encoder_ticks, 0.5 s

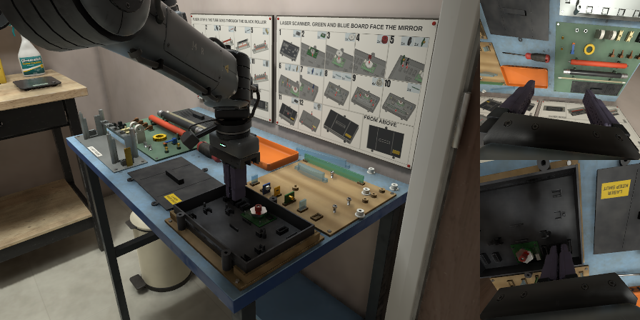R joints -20 18 -25 95 -19 -67 46, 230 -175 30, 0 1 -100, -2 100 1, 7. L joints -22 -1 -4 125 -34 -93 31, 323 170 235, 19 -2 -98, 12 99 0, 94. Torso joints 728. Base. Camera -147 -679 385, 56 72 -41, 78 -62 -3
1817,2256,1767,3129,1831,1281,2572,7,1799,2041,1997,3473,1657,991,2399,94,728,0,0,2048

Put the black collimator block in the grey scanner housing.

1819,2256,1765,3122,1834,1286,2570,11,1798,2041,1998,3473,1657,990,2399,94,727,0,0,2048
